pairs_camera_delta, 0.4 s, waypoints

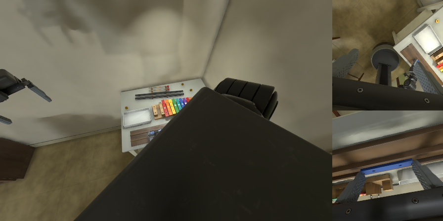R -75 160 834, -18 -20 96, -97 21 -13, 92. L -473 -6 378, 0 54 84, 66 -63 41, 110. Base. Head -49 57. Camera 818, 0 -54 -84

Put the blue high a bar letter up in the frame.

R: position x=+1 y=-4 z=-6 rotation rx=-0.3 ry=+0.0 rz=-0.2 grip=-5 | L: position x=-1 y=+0 z=+1 | head pan=+0.1 tilt=+0.0
